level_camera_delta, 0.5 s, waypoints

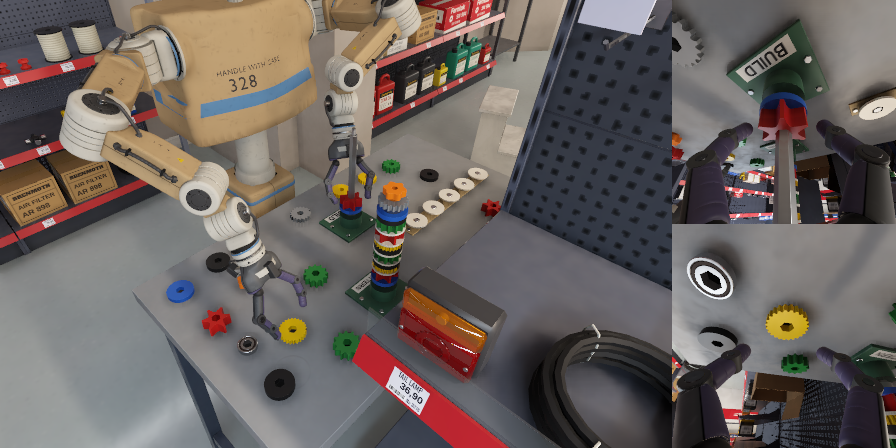R -89 697 537, 43 87 -25, 50 0 87, 74, tips 0 -46 146, 0 45 147. L 43 661 894, 12 88 -46, 96 1 27, 72, tips 0 45 146, 0 -43 147. Base. Camera 754, 0 65 76, 100 -1 0

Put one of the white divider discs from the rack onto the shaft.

R500500500500500500499t500500500 L496490517500500499503t500501500i500498500 B500500500
